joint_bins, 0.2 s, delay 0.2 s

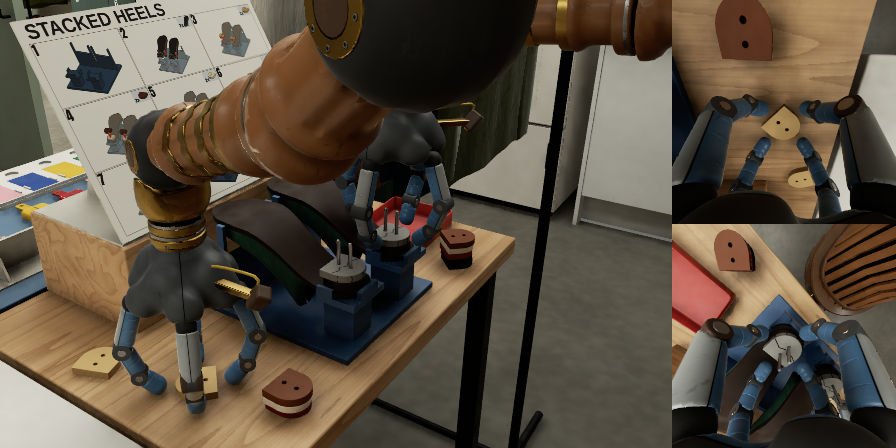R joints 11 -15 -5 100 -1 -85 -91, 411 -269 115, 0 0 -100, 9 100 0, 67, tips 0 -43 178, 43 0 178, 0 43 179, -41 0 178. L joints -24 10 -2 60 0 -70 -23, 524 29 19, 0 1 -100, -66 75 0, 67, tips 0 43 179, 43 0 179, 1 -43 179, -43 0 179. Torso joints 802. Camera 59 504 529, 45 -78 -44, -87 -49 -1

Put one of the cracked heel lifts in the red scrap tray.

128 128 128 128 128 128 128 87 128 128 128 128 128 128 128 128 128 126 128 129 128 128 128 128 128 128 128 88 128 128 128 128 128 128 128 128 128 128 128 128 128
